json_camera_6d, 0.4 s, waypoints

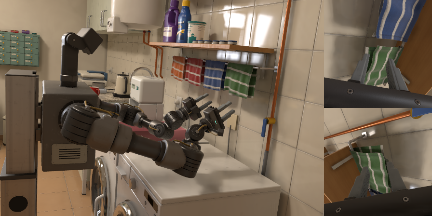R 306 0 1423, 80 -54 28, 41 82 40, 35. L 232 -46 1612, 84 -51 17, -44 -83 -33, 34. Base. Camera 1375, 8 -98 -18
{"right": {"position": [0.306, 0.000, 1.423], "rotation": [0.443, 0.201, -0.874, 0.414, 0.819, 0.398], "gripper": 0.035}, "left": {"position": [0.232, -0.046, 1.612], "rotation": [-0.309, -0.199, 0.930, -0.445, -0.834, -0.326], "gripper": 0.034}, "base": [0.000, 0.000, 0.000]}

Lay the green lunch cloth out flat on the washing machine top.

{"right": {"position": [0.345, -0.003, 1.452], "rotation": [0.430, 0.198, -0.881, 0.499, 0.761, 0.414], "gripper": 0.038}, "left": {"position": [0.282, -0.050, 1.616], "rotation": [-0.316, -0.198, 0.928, -0.525, -0.778, -0.345], "gripper": 0.037}, "base": [0.000, 0.000, 0.000]}
